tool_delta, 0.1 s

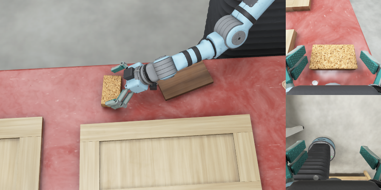R -100 1272 1377, 0 100 0, -5 0 100, 120. L -137 1359 697, -77 64 4, 5 0 100, 120. Camera 2298, -2 90 44, 100 2 0

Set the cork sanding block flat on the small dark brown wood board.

R500500500 L490500508500500500500
